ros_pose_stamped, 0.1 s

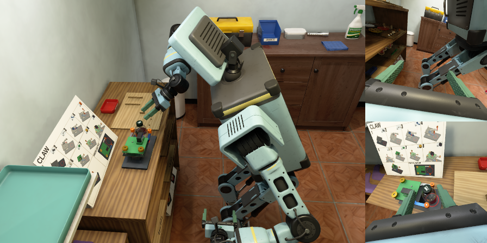R 492 -58 1034, 77 25 -59, 31 -95 -1, 55. L 166 287 753, -8 -96 -27, -100 8 1, 110. Base. Camera 260 990 1839, 5 -77 -63, -100 -2 -4
right_pose: {position: {x: 0.4918, y: -0.0579, z: 1.0337}, orientation: {x: -0.881, y: -0.135, z: -0.448, w: 0.075}}
right_gripper: {position: 0.0545}
left_pose: {position: {x: 0.1660, y: 0.2872, z: 0.7525}, orientation: {x: 0.542, y: -0.584, z: 0.405, w: 0.448}}
left_gripper: {position: 0.1100}
base: {forward: 0.0000, left: 0.0000, turn_left: 0.000}

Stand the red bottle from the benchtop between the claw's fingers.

right_pose: {position: {x: 0.4678, y: -0.0656, z: 1.0727}, orientation: {x: -0.881, y: -0.135, z: -0.448, w: 0.075}}
left_pose: {position: {x: 0.1657, y: 0.2871, z: 0.7526}, orientation: {x: 0.542, y: -0.584, z: 0.405, w: 0.448}}
